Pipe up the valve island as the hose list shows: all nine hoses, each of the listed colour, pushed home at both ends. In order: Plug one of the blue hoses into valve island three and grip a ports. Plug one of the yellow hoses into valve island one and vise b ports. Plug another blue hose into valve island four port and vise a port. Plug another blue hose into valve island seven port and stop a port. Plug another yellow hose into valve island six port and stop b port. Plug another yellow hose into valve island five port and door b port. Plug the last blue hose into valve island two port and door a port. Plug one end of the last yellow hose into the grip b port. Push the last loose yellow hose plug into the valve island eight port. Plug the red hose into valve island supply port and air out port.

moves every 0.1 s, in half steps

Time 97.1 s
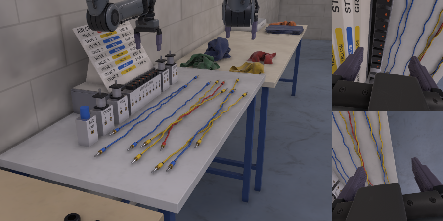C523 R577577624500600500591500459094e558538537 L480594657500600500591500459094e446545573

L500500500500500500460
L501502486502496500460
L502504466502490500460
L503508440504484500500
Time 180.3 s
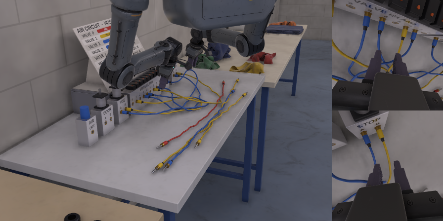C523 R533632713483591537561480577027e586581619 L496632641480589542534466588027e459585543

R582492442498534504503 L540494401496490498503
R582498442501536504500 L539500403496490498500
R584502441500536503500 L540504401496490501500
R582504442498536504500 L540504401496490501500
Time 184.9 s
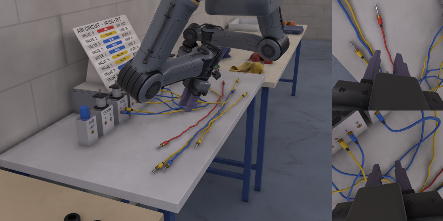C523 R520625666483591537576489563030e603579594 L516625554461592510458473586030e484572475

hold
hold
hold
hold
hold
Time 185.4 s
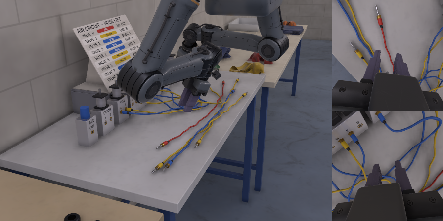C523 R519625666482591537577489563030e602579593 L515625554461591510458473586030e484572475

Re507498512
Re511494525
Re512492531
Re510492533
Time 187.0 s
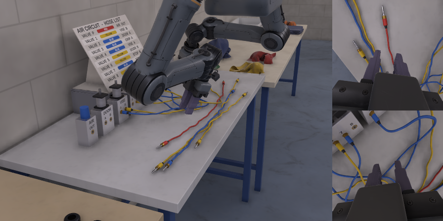C523 R523625669484591537580490559030e609573611 L517628552462593503449477583030e488574475

R573504556498526502500 L523530487492468492500
R582502561498530502500 L521530483490468493500
R586498565498532502500 L521530485489468491500
R588496567498532502500 L523530487491468490500
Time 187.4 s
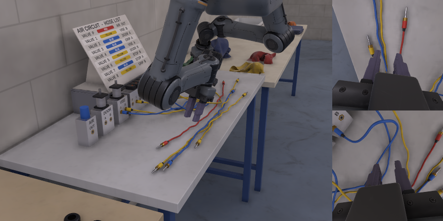C523 R541626682490592539591492541030e610574606 L522634549470594487429486569030e498578475

R586496567498532502500e494504498 L521532485490468493500
R586496567498532504500e492500508 L519532487490468493500
R588494567498532504500e491500515 L518532491492468492500
R588498565498532502500 L514532493492470492500
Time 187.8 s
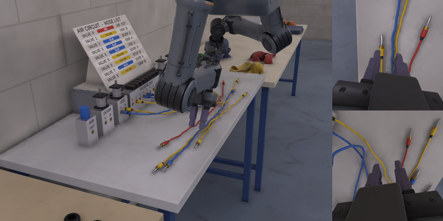C523 R561625697497592538598496518030e608575607 L526642546481595474413496549030e508581476

R586500565498532500500 L510530493492476494500
R586506567498532502500 L506516498496486496500
R586514565498532502500
R584528561498532502500 L500500498
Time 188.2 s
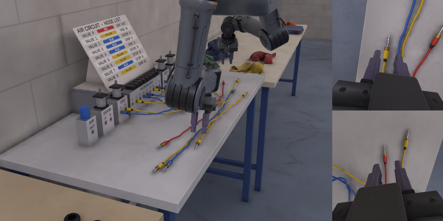C523 R580627712505593536600498493030e608573614 L528646545487594468408500538030e513582477

R577542556498532502500
R565558544500530502500
R546566533500526502500
R527562516500522500500
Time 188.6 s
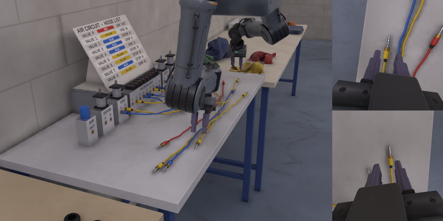C523 R594639722510594533596500471030e610569622 L528646545487594468408500539030e513582477

R510548507500516500500
R502528500
hold
hold
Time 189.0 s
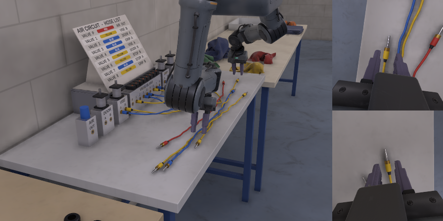C523 R595645723513594532593500464030e609568623 L528646545487594468408500539030e513582477

hold
R494514492 L502516504
R489528487 L502530506
R493536488 L502536502500498502500
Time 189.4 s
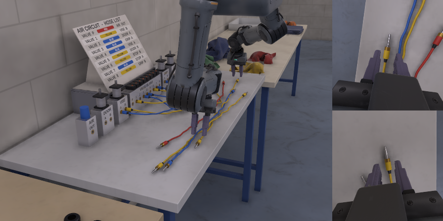C523 R594649721513594532593500464030e609569623 L528649546487594468408500539030e515582478

R498536496500500502500 L502534502
R498530500 L500528502
R498520500 L500520500
R500510500 L500510500
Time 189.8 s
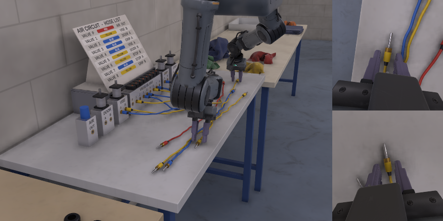C523 R594655721512594532593500464030e607569624 L528655546486594468408499538030e517582479

R502504500
hold
R500500500500500500470 L500500500500500500470
hold
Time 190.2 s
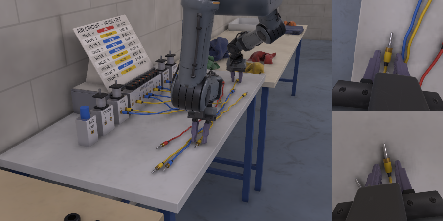C523 R594656721512594532593500464030e607569624 L528656546486594468408499538030e517583479

hold
hold
hold
hold
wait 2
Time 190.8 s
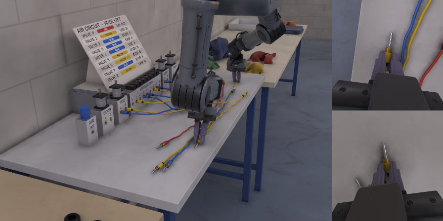C523 R594656721512594532593500464012e607569624 L528656546486594468408499538012e517583479

R498480498500498500500e512496497 L500480500500502500500
R496458496500494500500 L496458500500506500500
R481442489500486500500 L486446503500518500500
R463438478500476500500 L474444504500528500500
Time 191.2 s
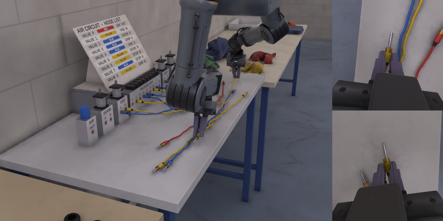C523 R592647720510594533595500469012e610569621 L527648546484594470410499544012e513582478

R446444465500470500500 L462448506500534500500
R435454458498466500500 L454456509498536500500
R429464452498464500500 L451464511498536500500
R425468452500466500500 L445470511500534500500
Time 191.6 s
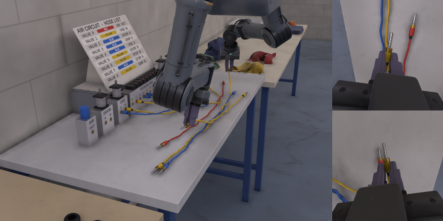C523 R579636711502594534600500494012e611572614 L518638548477594475425499567012e505580476

R423476448500466500500 L443474511500534500500
R421480449498464500500 L443476511500534500500
R421482449498464500500e489508489 L441478513500534500500
R423484448500466500500 L439482514500536500500
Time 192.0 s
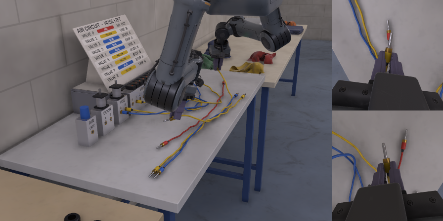C523 R561631699493594534598500521012e608574610 L505632551471594482445500584012e499579473

R423488446500466500500 L441486511500536500500
R421490447498466500500 L441486511500536502500
R421492447498466500500 L437488514500534502500
R421494447500464502500 L437492514500534500500
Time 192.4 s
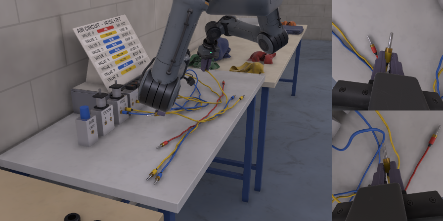C523 R544629687485594531589500545012e605576608 L491629554466594490470500595012e496577470

R421498447500464502500 L441496511500536500500
R423504446498466500500 L441498511500536500500
R421508449500466500500 L439502514500534500500
R421512449500466500500 L441508511500534500500
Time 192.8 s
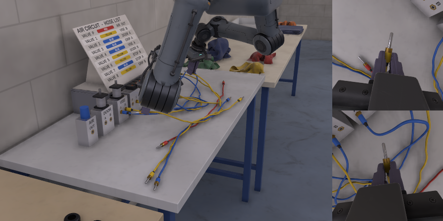C523 R527629676477594526574500567012e601577609 L477629556465594499497500600012e497577466

R425518448500466500500 L443514511500536500500
R425522448500466500500 L441518511502536500500
R429524452500466500500 L445522511502534500500
R435526458498470500500 L448526509500534502500
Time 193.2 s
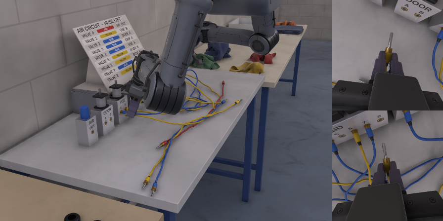C523 R510634664472594519554499584012e597577612 L465633559467594508524500597012e500578465

R448524467498476502500 L458526508500530502500
R462520474500482502500 L466524506500524500500
R483510487 L484514503500514500500
R496502496500498500500 L496504500
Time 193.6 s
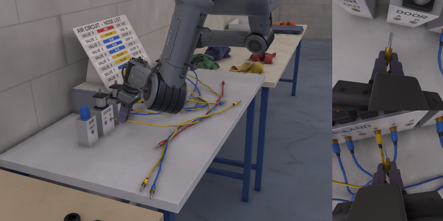C523 R502638659469594515542500591012e594577615 L458638560468594514541500591012e500578466

L498500500500500500500
hold
hold
R500500498 L502500502
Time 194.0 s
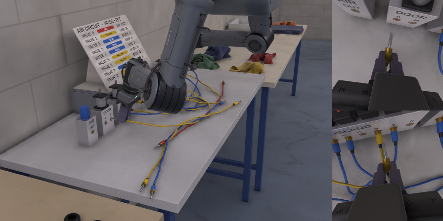C523 R502638659469594514542500591012e594577615 L458638560468594514541500591012e500578466

R493502488 L505502512
R487506475 L509504525
R480510463 L512508539
R476514461 L513516545
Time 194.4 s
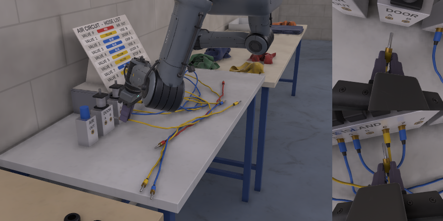C523 R499639654469594514542500591012e594577613 L459639566468594514541500591012e499578471

R475524475 L500524538e482496539
R474528494 L488528527e484496531
R474520506 L481520517500502498500e491496523
R477508509 L481508513
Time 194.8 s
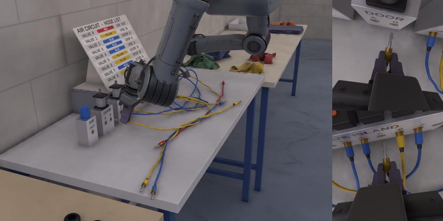C523 R493645651469594514542500591012e591578615 L458644572469594514542500591012e495577478

R480502509 L480502509
R482500507 L482500507
R484500507 L482498507
R482498509 L482498507502500502500
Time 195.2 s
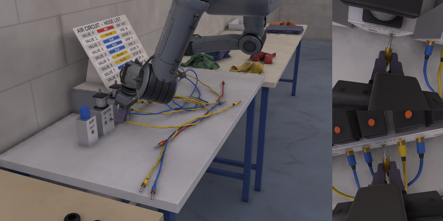C523 R489645653469594514541500591012e587578616 L454645574469594514542500591012e494577481

R482496509500500502500 L482498507
R482496509 L484498507
R477494513 L479498509
R471492516502502504500 L475496510
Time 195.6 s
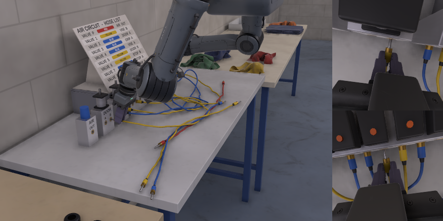C523 R488645653470594513541500591012e584578617 L452645575469594515542500591012e493576482

R465490518502502508500 L473494512502498504500
R469490516502502508500 L475492510
R463488518 L469488512504498506500
R455486523505502510500 L465486514
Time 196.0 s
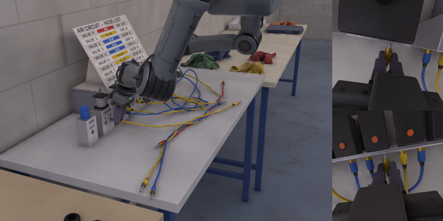C523 R486645654469594513541501591012e581577617 L450645575468594515542499591012e493576483

R451486525 L459486516
R446486527 L455486519
R448486527 L451486519
R459488520 L457486517
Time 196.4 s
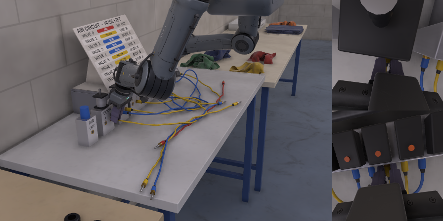C523 R482644656468594514541501591013e579577619 L448645577469594515542499591012e492575485

L461486514
hold
hold
R482496509500500502500 L478492507502498506500
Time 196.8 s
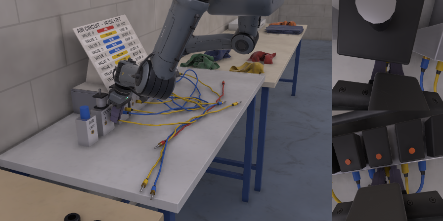C523 R482644656467593514541501591013e579577619 L448645577469594515542499591012e492575486

R492502506500500498500 L492498502500500502500
R496502504 L502500498
R500504502 L510500495
L510500495
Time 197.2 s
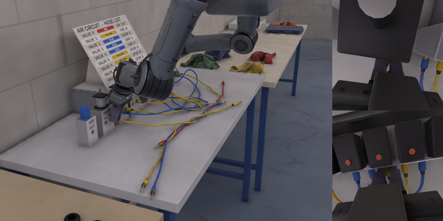C523 R482644656468594514541500591013e580577618 L448645577468594515542499591012e492576484

hold
L506500498
L502500498
hold
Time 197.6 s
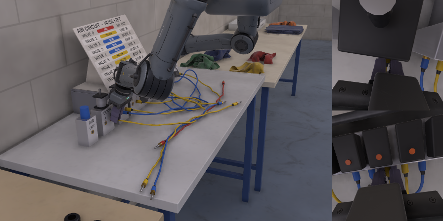C523 R482644656468594514541500591013e580577618 L448645577468594515542500591012e492576484

hold
L502502498498500498514
hold
hold
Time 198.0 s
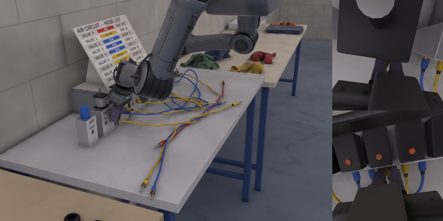C523 R482644656468594514541500591013e580577618 L448645577468594515542500591012e493576485

hold
hold
hold
L500498502
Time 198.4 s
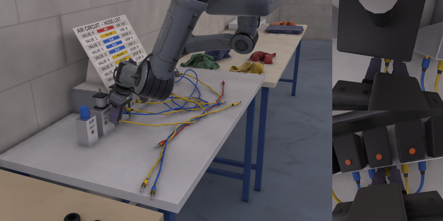C523 R482644656468594514541500591013e580577618 L448645576469594514542500591026e493576485

hold
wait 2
R500504502500500498510
R500504502500500498508
hold
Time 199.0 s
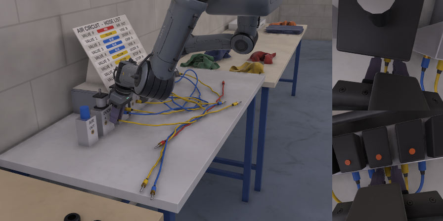C523 R482645656469594514541500591022e580577618 L448645576469594514542500591026e493576485

hold
R502502500
R506500496
R510500495
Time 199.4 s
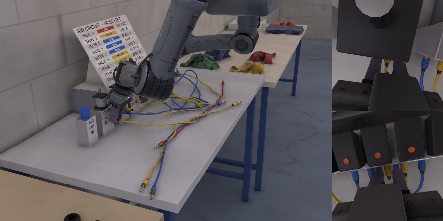C523 R483645656469594514541500591021e580577618 L448645576469594514542500591026e493576485

R510500495
R508500498
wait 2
R500500500500500500479
hold
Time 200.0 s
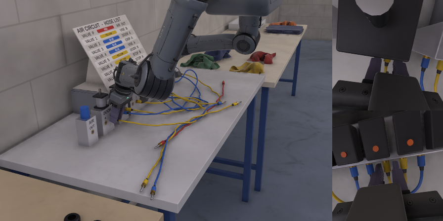C523 R484645655469594514541500591021e582577618 L448645576469594514542500591026e493576485

hold
hold
hold
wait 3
R494498504500500502500
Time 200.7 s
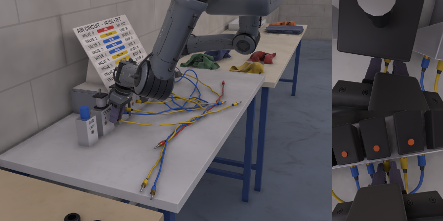C523 R484645655469594514541500591013e582577618 L448645576469594514542500591026e493576485

R488496507500500504500
R482494509502502506500
R477492511
R471490514502500508500
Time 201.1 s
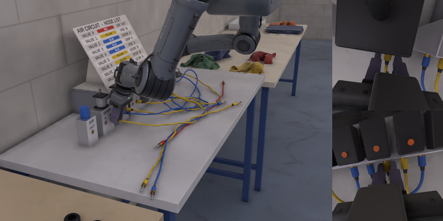C523 R484645655468594514541500591013e581577618 L449645576469594514542500591026e493576485

R469488516
R467488516
hold
R469488516
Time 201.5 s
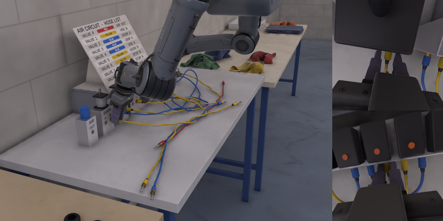C523 R484645655468594513541501591013e580577618 L449645576469594514542500591026e493576485

hold
hold
R482494509502502504500
R494500504502502500500
